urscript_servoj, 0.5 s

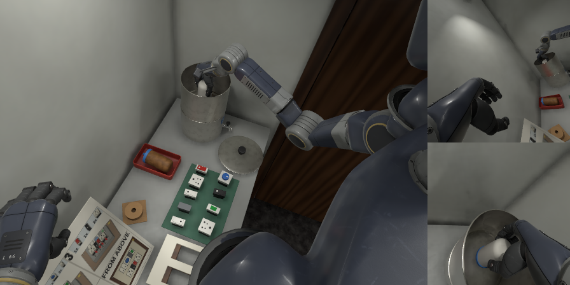R joints 19 43 -32 71 10 -73 20, 647 -211 948, 0 0 -100, 99 -12 0, 43, tips 16 17 124, 21 74 126, 4 77 125, -12 69 121, -28 71 109. L joints 70 37 -4 119 88 -111 -26, 355 342 1183, 44 -25 -86, -75 43 -51, 43, tips 15 -18 124, 21 -76 125, 4 -76 125, -13 -77 122, -27 -79 110. Torso joints 653. Base. Camera 100 284 1638, 40 -43 -81, -64 -76 9
servoj([0.3294, 0.7530, -0.5545, 1.2430, 0.1756, -1.2736, 0.3408]) # right
rq_move(141) # right
set_thumb([0.016, 0.017, 0.124]) # right
set_index([0.021, 0.074, 0.126]) # right
set_middle([0.004, 0.077, 0.125]) # right
set_ring([-0.012, 0.069, 0.121]) # right
set_little([-0.028, 0.071, 0.109]) # right
servoj([1.2273, 0.6486, -0.0677, 2.0828, 1.5383, -1.9416, -0.4492]) # left
rq_move(140) # left
set_thumb([0.015, -0.018, 0.124]) # left
set_index([0.021, -0.076, 0.125]) # left
set_middle([0.004, -0.076, 0.125]) # left
set_ring([-0.013, -0.077, 0.122]) # left
set_little([-0.027, -0.079, 0.110]) # left
set_torso([0.653])
set_base([0.000, 0.000, 0.0000])

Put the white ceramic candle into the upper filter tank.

servoj([0.2176, 0.7817, -0.5309, 1.1834, -0.0570, -1.3950, 0.7457]) # right
rq_move(180) # right
set_thumb([0.018, 0.056, 0.111]) # right
set_index([0.020, 0.052, 0.120]) # right
set_middle([0.005, 0.063, 0.121]) # right
set_ring([-0.012, 0.064, 0.121]) # right
set_base([0.000, 0.000, 0.0002])
